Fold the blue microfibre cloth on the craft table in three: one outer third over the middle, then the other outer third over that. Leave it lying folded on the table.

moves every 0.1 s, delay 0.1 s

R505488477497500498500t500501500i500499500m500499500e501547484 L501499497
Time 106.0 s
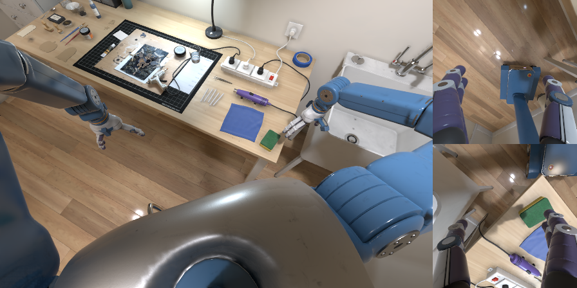C566 R593673352500600499405500468126t500425646i512574647m488574647e629575286 L410660332500600500595500532126t500575645i512426647m488426647e426531286

R506490478495500498500t500512500i500488500m500488500e497567479
R513495472494506499500
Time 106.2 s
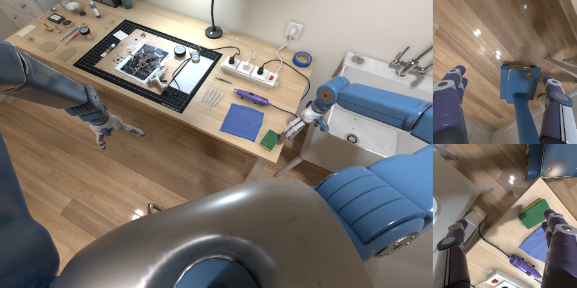C566 R592672351501600496405500469126t500426646i512573647m488573647e630579284 L410660332500600500595500532126t500575645i512426647m488426647e426531286

R509492488501499499500t500511499i500489499m500489499
R505490486502500501500t500507499i500490499m500490499
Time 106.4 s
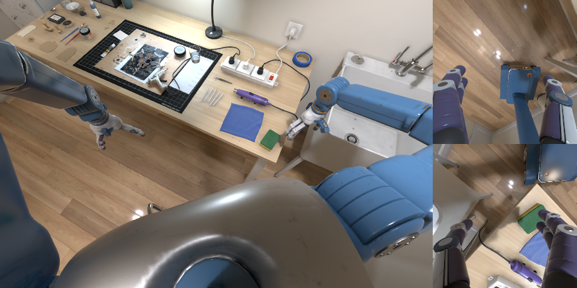C565 R594673348502600492404500472110t500436646i512563647m488562647e629580284 L410660332500600500595500532126t500575645i512426647m488426647e425532286

R499481494505495502500t500506500i500489500m500489500
R494482495507497503500t500506500i500488500m500488500e496476512
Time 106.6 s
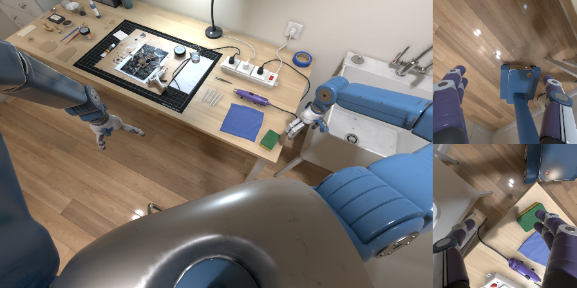C566 R592672349501600494405499470100t500440645i512557646m488557646e629577285 L410660332500600500595500532126t500575645i512426647m488426647e425532286

R495487492502502504500t500506500i500488500m500488500
R486488498501505504500t500507500i500488500m500488500
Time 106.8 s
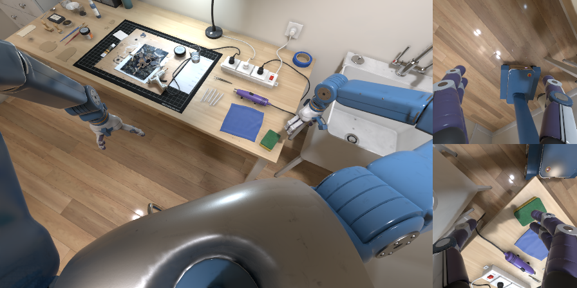C565 R589670351499600498405499468087t500444646i512548647m488548647e628569289 L410660332500600500595500532126t500575645i512426647m488426647e426531286

R475488508503506503500t500508500i500488500m500488500
R469491511501508501500t500509500i500488500m500488500
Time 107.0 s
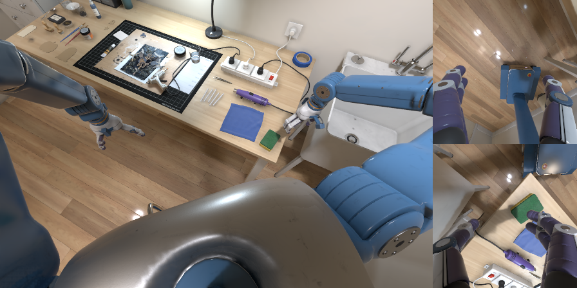C565 R583668355497600501404498472076t500449646i512541647m488541647e620555300 L410660332500600500595500532126t500575645i512426647m488426647e425531286

R469497510499511500500t500509500i500488500m500488500
R467498511499513499500t500509500i500488500m500488500
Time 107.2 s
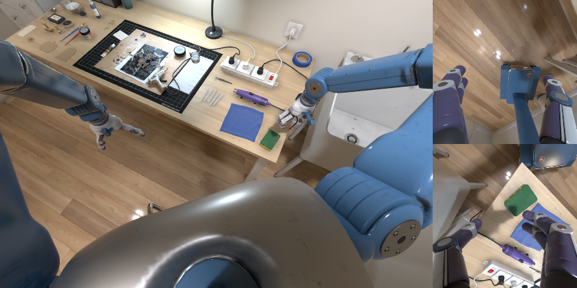C566 R578667357498600500403498477066t500453646i512536647m488536647e614550305 L410660332500600500595500532126t500575645i512426647m488426647e426531286

R466500512499515499500t500509500i500488500m500488500
R465501513500517499500t500511500i500488500m500488500
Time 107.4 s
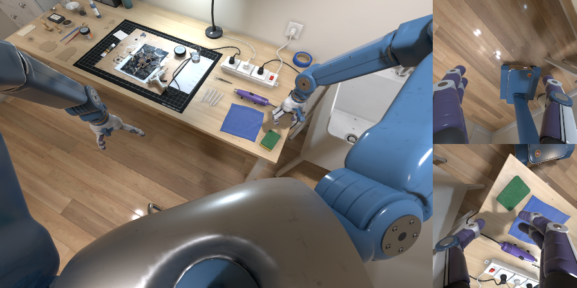C566 R570668362499600499401499490051t500459646i512527647m488527647e594541319 L410660332500600500595500532126t500575645i512426647m488426647e426531286

R464502514500518499500t500512500i500495500m500495500
R462503515501519499500t500512500i500495500m500495500
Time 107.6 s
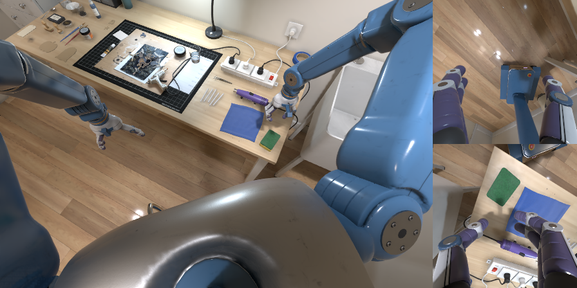C566 R562668366500600499400500502038t500466646i512522647m488522647e581539324 L410660332500600500595500532126t500575645i512426647m488426647e425531286

R461505516501518499500t500512500i500496500m500496500
R459507517501518499500t500503500i500499500m500499500
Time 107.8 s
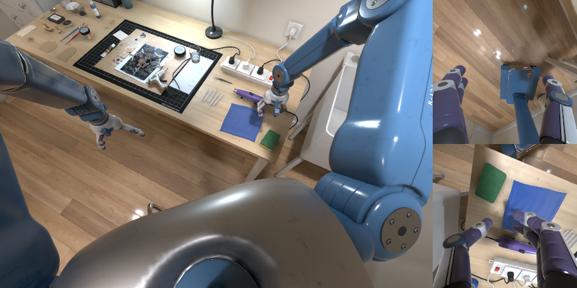C566 R554669370501600499401502516030t500473646i512520647m488520647e569539328 L410660332500600500595500532126t500575645i512426647m488426647e426531286

R459509517501515500500t500508498i500492498m500492498
R459511516501513501500t500505500i500499500m500499500
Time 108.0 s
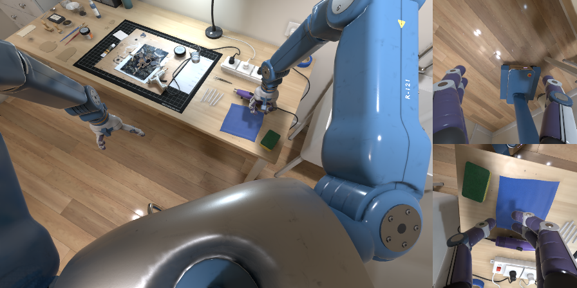C566 R546671374502600499404502527026t500476645i512518646m488518646e558541330 L410660332500600500595500532126t500575645i512426647m488426647e426531286

R459514515500511501500t500510497i500493498m500493498
R461518513500509501500t500517494i500488496m500488496
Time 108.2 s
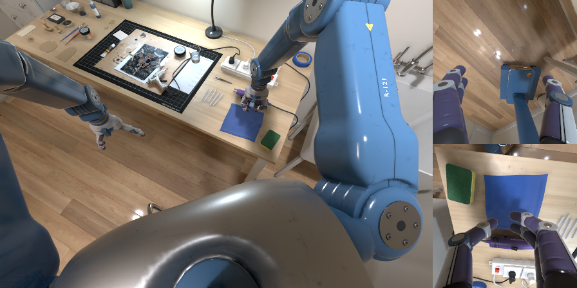C566 R538673378502600499406502534018t500481645i512516646m488516646e549545331 L410660332500600500595500532126t500575645i512426647m488426647e426531286

R463522513500506500500t500500501i500502501m500502501
R465525511499504500500
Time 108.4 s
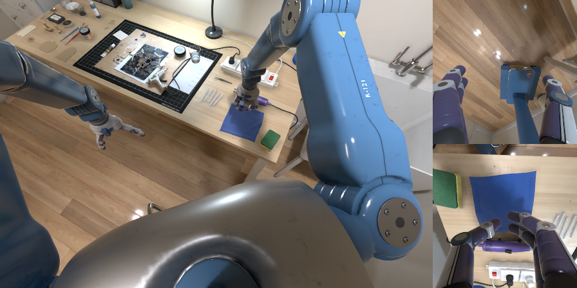C566 R530677382502600498408503539003t500489642i512510644m488510644e542551332 L410660332500600500595500532126t500575645i512426647m488426647e426531286

R468525508499501500500
R473523505500499499500
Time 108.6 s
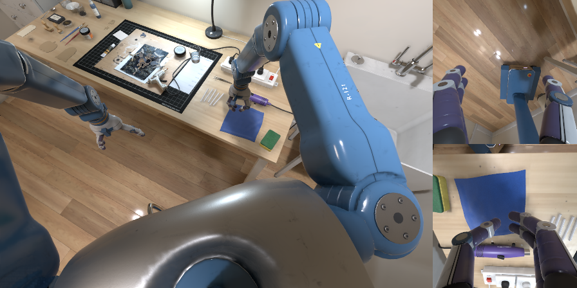C566 R523683384503600497409504540017t500482645i512516647m488516647e536559332 L410660332500600500595500532126t500575645i512426647m488426647e426531286

R478519502501497499500
R484516498501496499500i500501500m500501500
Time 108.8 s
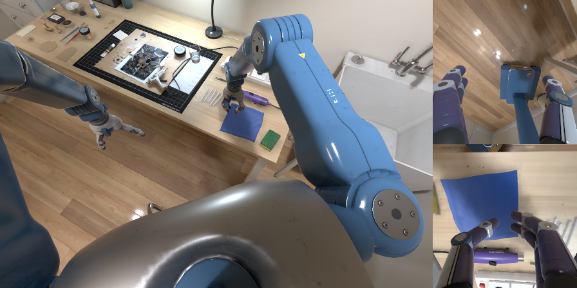C566 R520686385504600497408505539019t500481646i512517647m488517647e534562332 L410660332500600500595500532126t500575645i512426647m488426647e426531286

R491510497
hold
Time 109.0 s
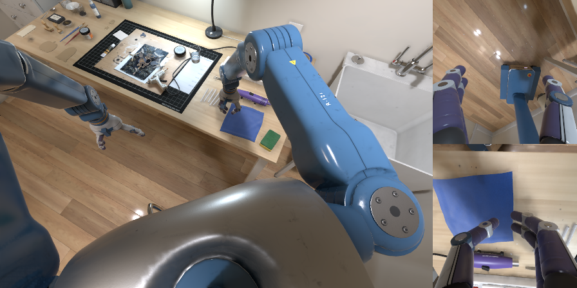C566 R516690385505600497407506536020t500481646i512518647m488518647e531568332 L410660332500600500595500532126t500575645i512426647m488426647e426531286

R500500497501500500500
hold
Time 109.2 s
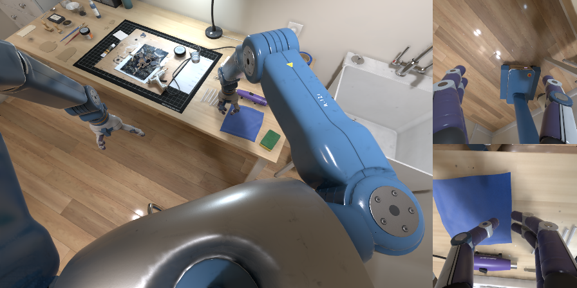C566 R516690386505600498407505536020t500481646i512518647m488518647e530569332 L410660332500600500595500532126t500575645i512426647m488426647e426531286

hold
R503510495499500499500
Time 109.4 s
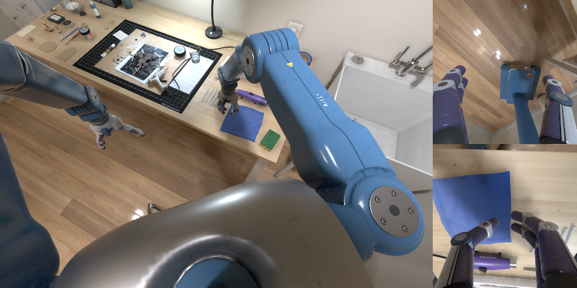C566 R515690386505600498407505536020t500481646i512518647m488518647e530569332 L410660332500600500595500532126t500575645i512426647m488426647e425531286

R504528495498499499500
R506535492497499499500
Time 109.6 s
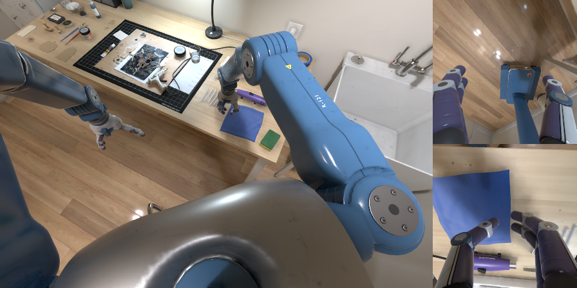C565 R516693386506600498407506536020t500481646i512518647m488518647e530570332 L410660332500600500595500532126t500575645i512426647m488426647e426531286

R506528490
R506519487498500499500
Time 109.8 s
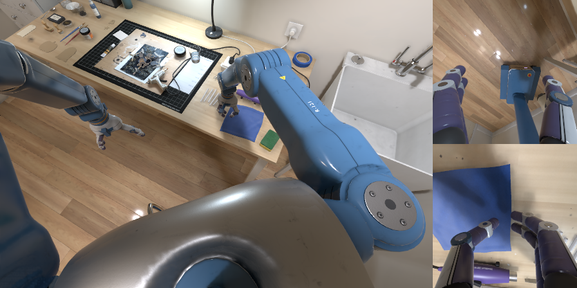C566 R516700387506600497407507535020t500481646i512518647m488518647e531580331 L410660332500600500595500532126t500575645i512426647m488426647e426531286

R505513484
R505509482
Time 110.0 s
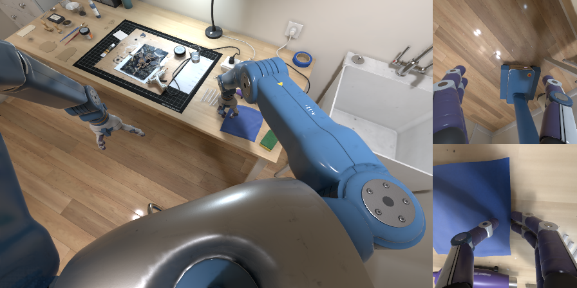C566 R516703388506600497407507535020t500481646i512518647m488518647e531585330 L410660332500600500595500532126t500575645i512426647m488426647e425531286

R506509479
R508509478496500499500
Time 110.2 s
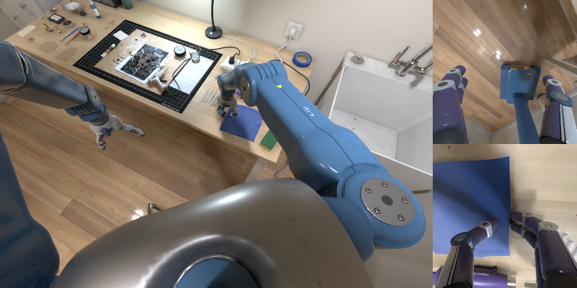C565 R515703390506600498407506535020t500481646i512517646m488517646e531587331 L410660332500600500595500532126t500575645i512426647m488426647e426531287

R508508477
hold
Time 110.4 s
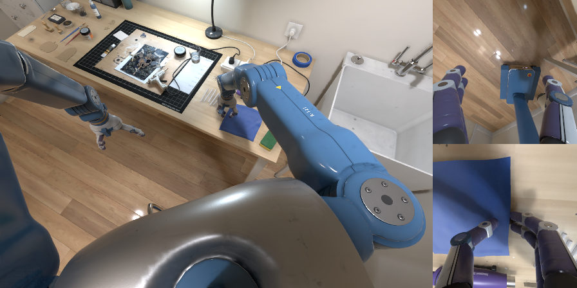C565 R515703390505600498407506535019t500481646i512517646m488517646e531588331 L410660332500600500595500532126t500575645i512426647m488426647e426532287

hold
Ri500502500m500502500
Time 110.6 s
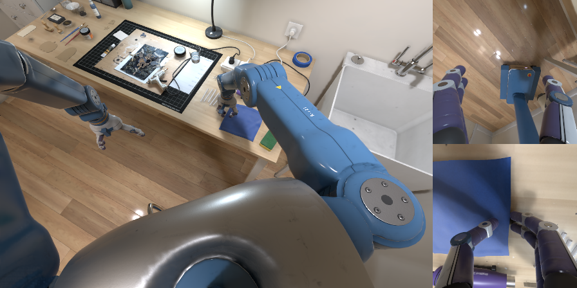C565 R515703390505600498407506535019t500481646i512517646m488517646e531588330 L410660332500600500595500532126t500575645i512426647m488426647e426532286

Rt500500499
Rt500502500i500501501m500500501
Rt500505500i500497501m500496501
R508509474t500504500
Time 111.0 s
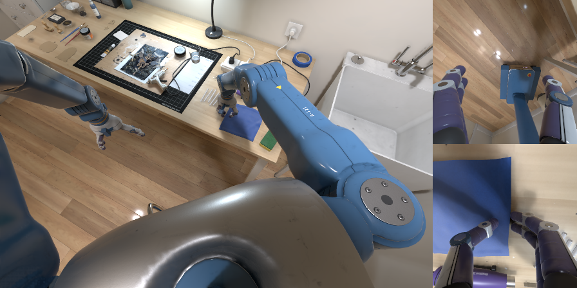C565 R515703390505600499407506535019t500481645i512517646m488517646e531588330 L410660332500600500595500532126t500575645i512426647m488426647e426531286

R509510474t500505500i500495500m500495500
Rt500505500i500495500m500494500
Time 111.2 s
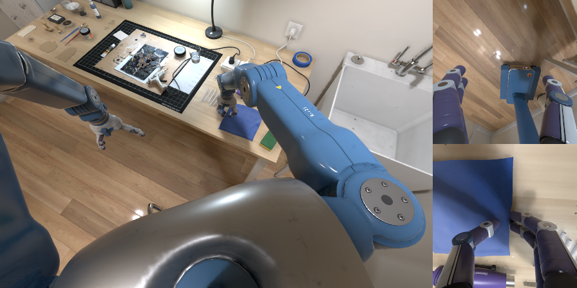C565 R515703391505600499407505535014t500484645i512515647m488515647e531588330 L410660332500600500595500532126t500575645i512426647m488426647e426532287

Rt500505500i500495500m500494500
Rt500505500i500495500m500495500
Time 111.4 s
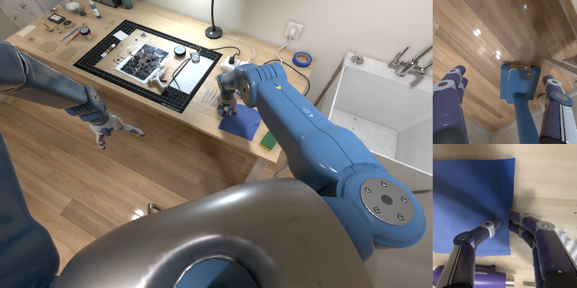C565 R515703391505600499407505535010t500486645i512513647m488513647e531588331 L410660332500600500595500532126t500575645i512426647m488426647e426532287

Rt500505500i500495500m500494500
Rt500499500i500495500m500494500
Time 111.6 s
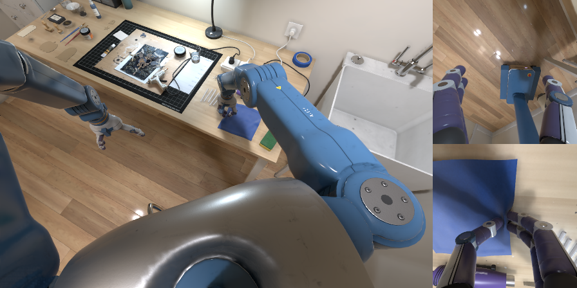C565 R515703391505600499407505535005t500488645i512511647m488509647e531588331 L410660332500600500595500532126t500575645i512426647m488426647e425532287

R508511472t500499500i500495500m500494500
Ri500494500m500493500
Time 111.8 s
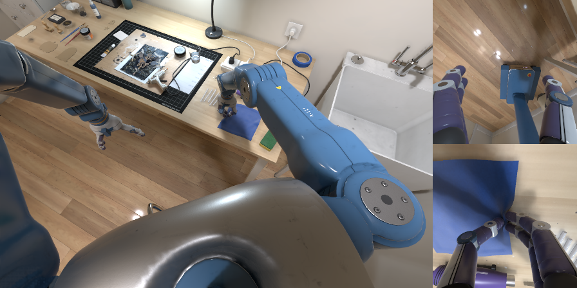C565 R515703391505600499407505535001t500489645i512508647m488506647e531589331 L410660332500600500595500532126t500575645i512426647m488426647e425532287

R509510472i500494500m500495499
Ri500496499m500498499
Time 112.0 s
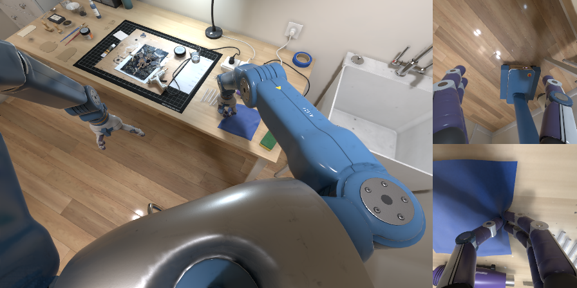C565 R515703391505600499407505535000t500487646i512505647m488503648e531588330 L410660332500600500595500532126t500575645i512426647m488426647e426532287

R510511472t500506498i500496498m500495497
Rt500510496i500493496m500492496
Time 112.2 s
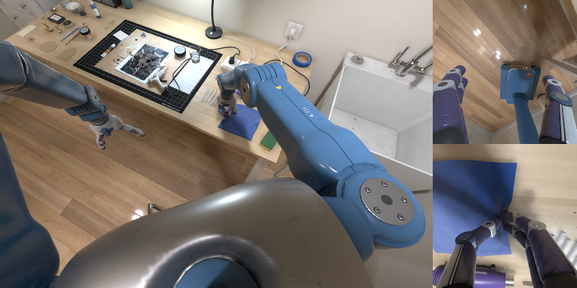C565 R515703391505600499407505535000t500487646i512504647m488503648e531588330 L410660332500600500595500532126t500575645i512426647m488426647e426532286

Rt500512495i500491495m500490495
Ri500491496
